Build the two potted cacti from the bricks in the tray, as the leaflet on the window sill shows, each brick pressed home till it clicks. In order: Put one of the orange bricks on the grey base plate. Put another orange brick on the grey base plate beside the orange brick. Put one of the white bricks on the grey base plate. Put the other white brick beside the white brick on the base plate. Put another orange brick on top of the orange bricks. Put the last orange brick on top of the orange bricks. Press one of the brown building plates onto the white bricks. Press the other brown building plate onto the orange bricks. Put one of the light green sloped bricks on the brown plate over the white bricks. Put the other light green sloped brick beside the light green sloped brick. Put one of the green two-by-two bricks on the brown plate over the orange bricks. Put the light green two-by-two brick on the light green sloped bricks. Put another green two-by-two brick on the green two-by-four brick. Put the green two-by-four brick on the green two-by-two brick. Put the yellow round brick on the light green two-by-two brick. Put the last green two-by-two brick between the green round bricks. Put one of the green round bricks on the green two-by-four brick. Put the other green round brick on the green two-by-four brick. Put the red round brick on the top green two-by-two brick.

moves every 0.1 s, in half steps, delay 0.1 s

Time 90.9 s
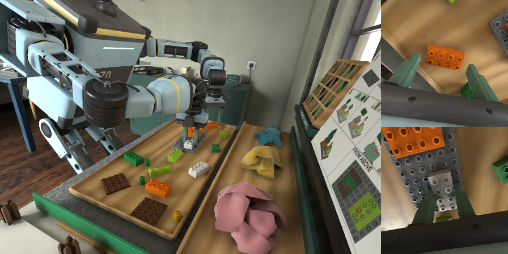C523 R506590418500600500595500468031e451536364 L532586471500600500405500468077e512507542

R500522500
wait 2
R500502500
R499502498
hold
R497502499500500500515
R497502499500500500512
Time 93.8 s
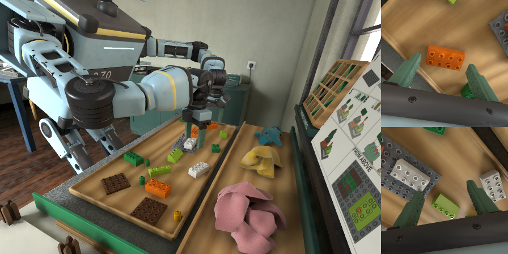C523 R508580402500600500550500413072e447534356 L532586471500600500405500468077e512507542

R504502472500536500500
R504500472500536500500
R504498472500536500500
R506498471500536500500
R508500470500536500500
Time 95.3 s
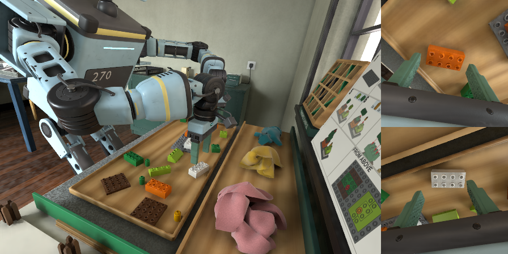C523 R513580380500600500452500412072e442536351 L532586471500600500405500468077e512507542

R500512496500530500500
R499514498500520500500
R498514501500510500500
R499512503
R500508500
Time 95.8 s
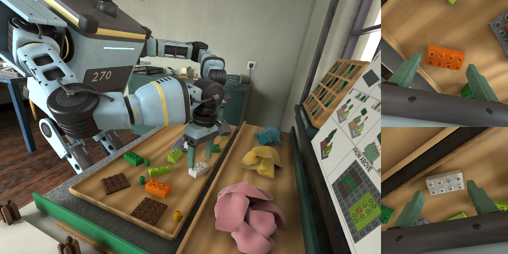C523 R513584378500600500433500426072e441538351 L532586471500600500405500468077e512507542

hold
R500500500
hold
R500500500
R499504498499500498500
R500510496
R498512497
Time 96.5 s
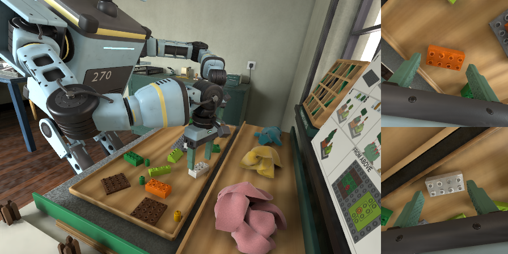C523 R513585378500600500433500426072e441539351 L532586471500600500405500468077e512507542

R497510499
R498510501
R498512501
R500514500
R500512500
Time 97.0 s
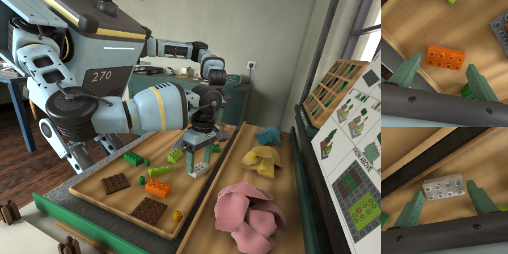C523 R513588378500600500433500426072e440540351 L532586471500600500405500468077e512507542

R500510500
R500508500e499498498
R500506500
hold
hold
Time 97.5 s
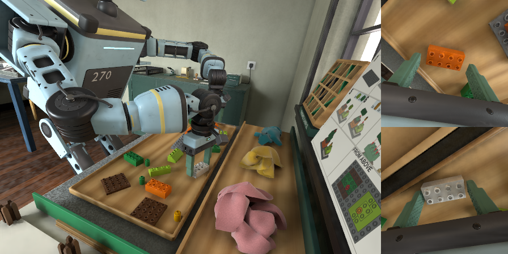C523 R513591378500600500433500426072e440541351 L532586471500600500405500468077e512507542

R500498500500500500460
R500498500500500500460
R500500500500500500460
R500500500500500500490
R500500500500500500490
R501500502500500500490
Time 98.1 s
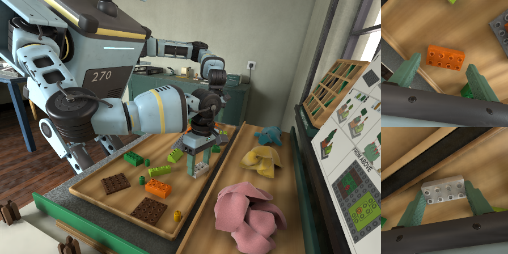C523 R513591378500600500433500426063e440541351 L532586471500600500405500468077e512507542

hold
R500500500
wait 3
R500492500
R500484500
R500474500
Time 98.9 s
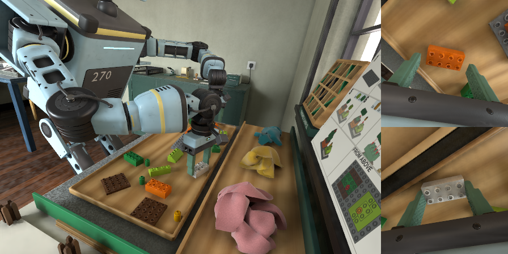C523 R513590378500600500433500426063e440541351 L532586471500600500405500468077e512507542

R497470499
R497470502500496500500
R494474510500490500500
R490480529500486500500
R481486551501484502500
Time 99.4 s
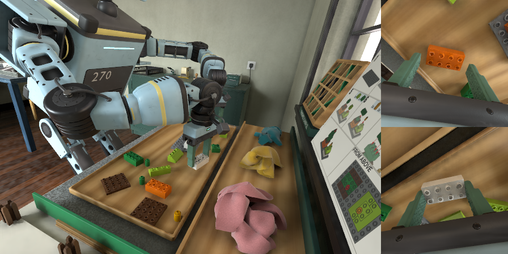C523 R512583379501600500435500424063e441538350 L532586471500600500405500468077e512507542

R476492565501484502500
R477496572500484500500e510506513
R473500572500482500500
R471500568500482500500e511498510
R474500569501484502500e515488510
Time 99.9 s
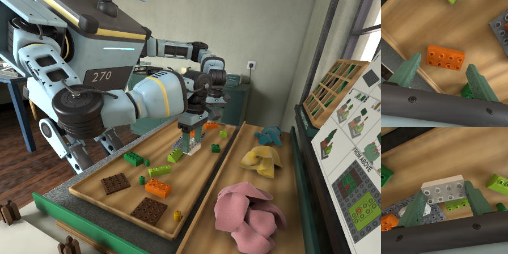C523 R506581396501600500448500414063e442540353 L532586471500600500405500468077e512507542

R478500569501484502500
R477502572501484502500
R474502574500484500500e520496525
R477508563500484500500e517486518
R485516546503486501500
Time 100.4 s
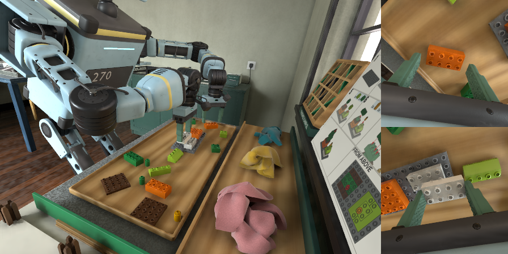C523 R498581415500600500462500407063e447538359 L532586471500600500405500468077e512507542

R493524523
R498524504500498500500
R501518497
R501512497
hold
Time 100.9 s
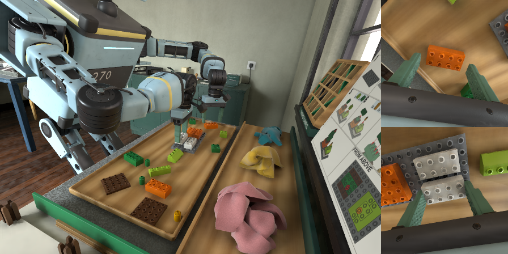C523 R496586421500600500469500405063e448540361 L532586471500600500405500468077e512507542

R500502500
hold
hold
R502502499
R506504499
R509504499
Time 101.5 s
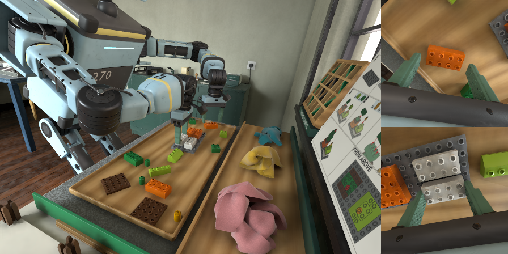C523 R497587421500600500468500405063e448540361 L532586471500600500405500468077e512507542

R509504499
hold
hold
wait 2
R498500501
hold
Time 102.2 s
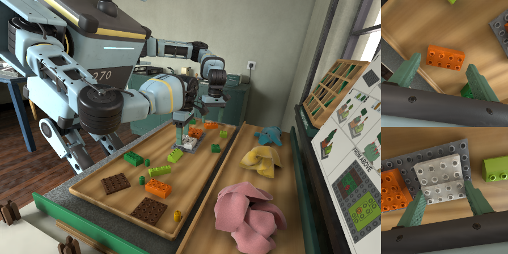C523 R498588421500600500469500405063e448540362 L532586471500600500405500468077e512507542

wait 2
R500502500
R500508500
R500514500
R500518500
R500520500
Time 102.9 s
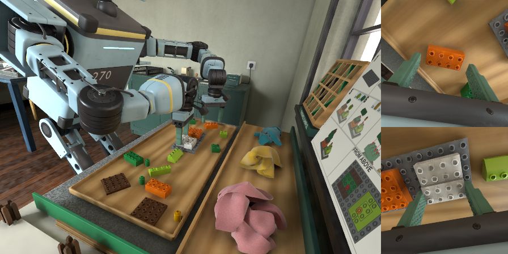C523 R498588421500600500468500405063e448540362 L532585471500600500405500468077e512507542

R500520500
R500520500
R500522500
hold
R500520500
R500522500
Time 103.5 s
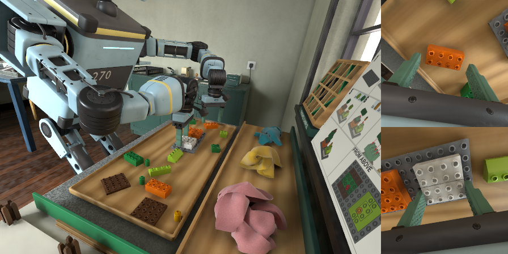C523 R498589421500600500469500405063e448541362 L532586471500600500405500468077e512507542

hold
hold
R500502500
R498500501
hold
R498502501500500500514
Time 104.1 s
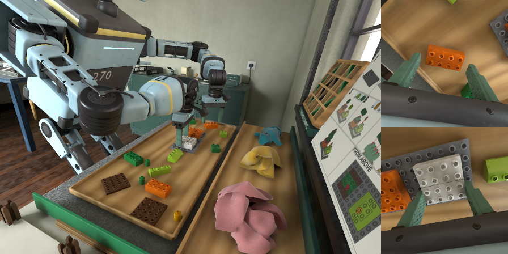C523 R498589421500600500468500405063e448541362 L532586471500600500405500468077e512507542

R500502500500500500511
R500500500
hold
hold
hold
R500490500
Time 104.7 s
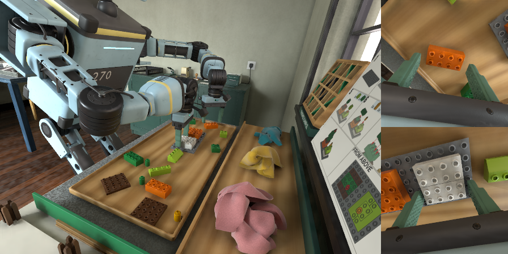C523 R498590421500600500468500405074e448541362 L532586471500600500405500468077e512507542

R502482499
R501472497
R499466494
R495466475500502500500
R491474454500502500469
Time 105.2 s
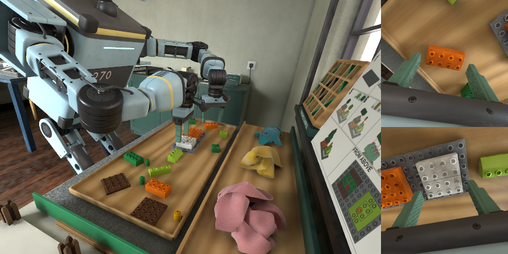C523 R498584420500600500468500405074e449539361 L532586471500600500405500468077e512507542

R488486433500504500500
R485496420500506500500
R480500412501506502500e451490441
R478500408501504502500
R480500412500504500500
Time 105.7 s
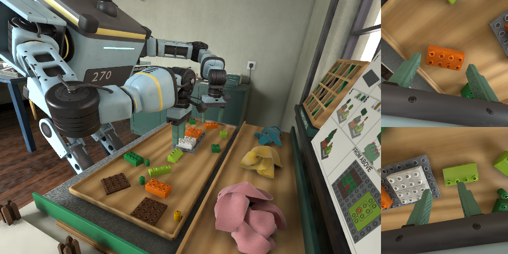C523 R494580402500600501464501407043e439536348 L532586471500600500405500468077e512507542

R484502414500506500500
R485500411498506501500
R484500407498506501500
R482498406500506500500e447480462
R481498409500504500500
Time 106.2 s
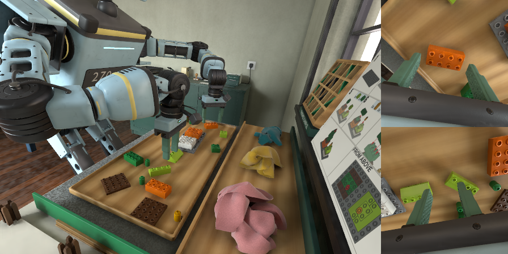C523 R489580377500600500460500408043e425534335 L532586471500600500405500468077e512507542

R481500409500504500500
R483504412500506500500
R490514441
R495526473498502501500
R498526492
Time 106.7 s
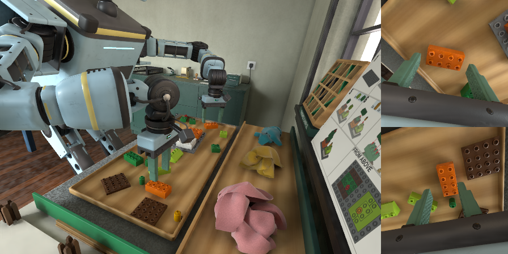C523 R485581354500600501456501410043e412530328 L532586471500600500405500468077e512507542

R499518498
R499508498
hold
R500500500
hold
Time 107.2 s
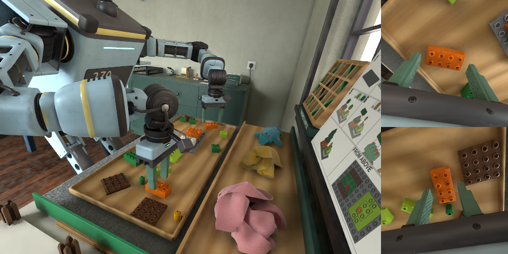C523 R485585353500600500455500410043e412531328 L532586471500600500405500468077e512507542

hold
L500504500
L500508500
L500512500
L500512500
L500510500
L500510500
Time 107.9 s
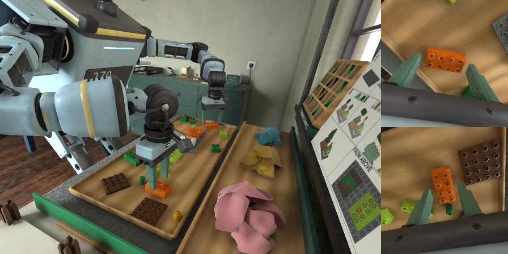C523 R485585353500600500456500410043e412531328 L532588471500600500405500468077e512508542

L500512500
L500512500
L498508501
L500504500
hold
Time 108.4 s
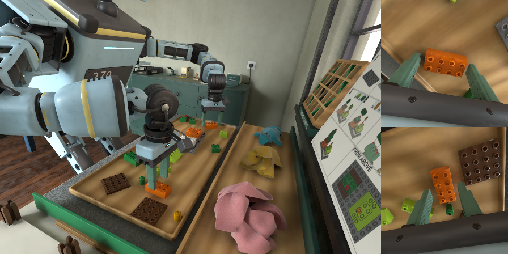C523 R485585353500600500456500410043e412531328 L532591471500600500405500468077e512510541

L500500500
hold
L500500500500500500460
L500500500500500500460
L500500500500500500460
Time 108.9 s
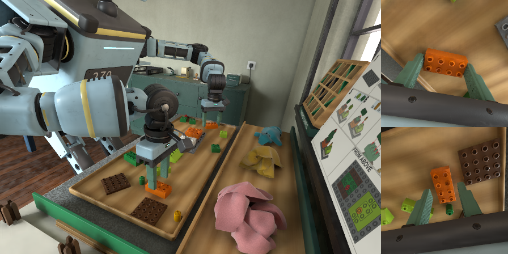C523 R485585353500600500456500410043e412531328 L532591471500600500405500468063e512510541

L500500500500500500490
L500500500500500500490
L500500500500500500490
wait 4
L500492500
L502484499
L502478499
L502474499500502500500
L500474500500512500500
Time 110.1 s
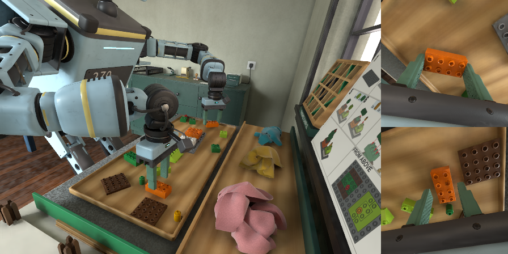C523 R485585353500600500456500410043e412531328 L532588471500600500405500468063e512509542

L499474503500524500500
L501476509500532500500
L499478514500534500500e496484514
L498482524500534500500
L497482534500532500500
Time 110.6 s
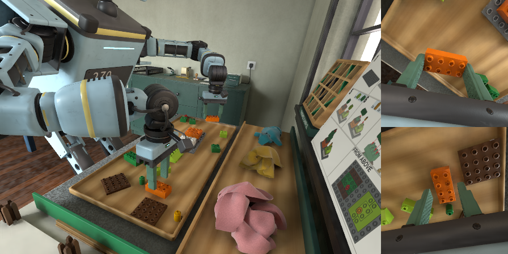C523 R485585353500600500456500410043e412532328 L532581473500600500401500490063e511505545

L499484542500532500500
L501490546501532502500
L501492541501530502500
L500490535500526500500
L500490528500520500500
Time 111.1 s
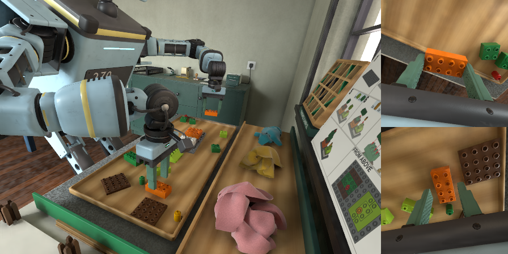C523 R485585353500600500456500410043e412532328 L532577484499600500402499521063e507504555

L498494520500514500500
L499498510
hold
L500500500
hold
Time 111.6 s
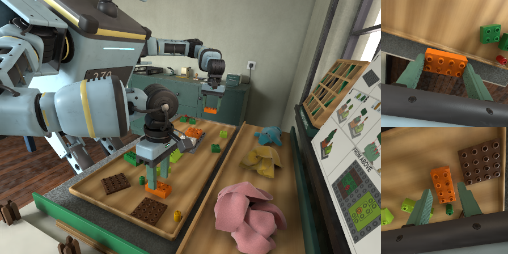C523 R485585353500600500456500410043e412532328 L531576488500600500405500531063e505503559

hold
R499504503
R498508504502500499500
R498510504
R500510500
R500512500e500496500
R498512501
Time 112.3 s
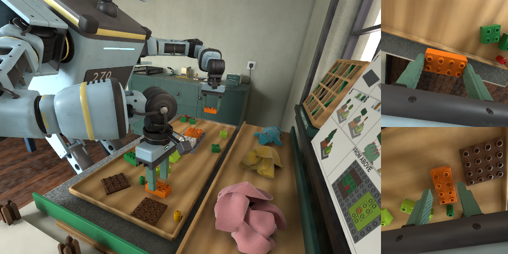C523 R484587354500600501456501410043e411533328 L531576488500600500405500531063e505503559

R498508501
R498512501
R500512500
R499510498
hold
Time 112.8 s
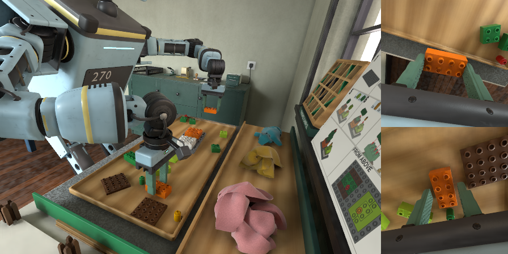C523 R484590354500600501455501410043e411533329 L531576488500600500405500531063e505503559

hold
hold
R500500500500500500460
R500500500500500500460
R500500500500500500460
R500500500500500500469
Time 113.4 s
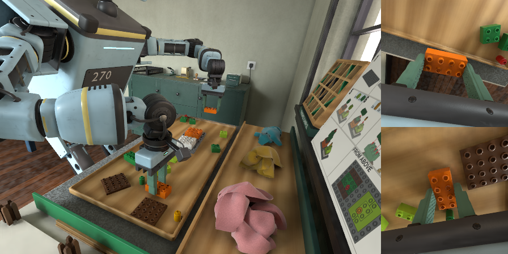C523 R484591353500600501456501410031e411533329 L531576488500600500405500531063e505503559

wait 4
R500492500
R500484500
R500476500
R500474500
R501472502
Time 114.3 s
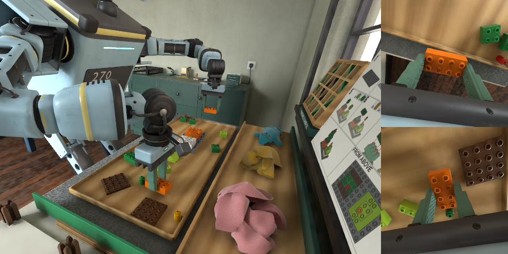C523 R484588353500600501456501410031e411532328 L531576488500600500405500531063e505503559

R502470503500498500500
R506470510
R508472521498498501500
R513482546498496501500
R520492565
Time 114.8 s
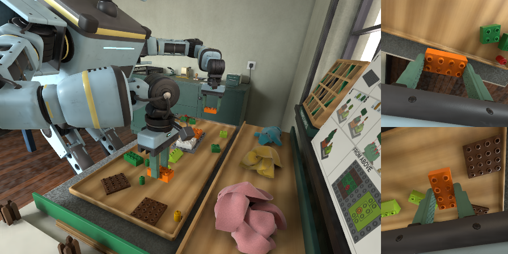C523 R485579357500600500457500410031e413530328 L531576488500600500405500531063e505503559

R521498574500498500500
R519500572500498500500
R521502571500496500500e546506526
R522502573
R522500573502498499500
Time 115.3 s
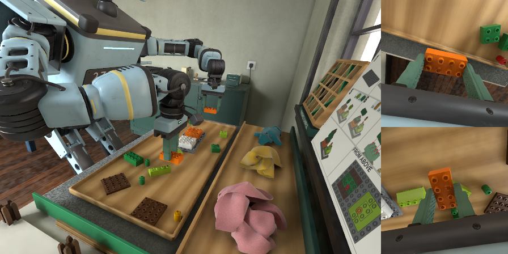C523 R491579377500600500460500408031e425532335 L531576488500600500405500531063e505503559

R521498571502496499500
R519498572
R518500573500498500500
R521502574500498500500
R523500575500496500500e547500549
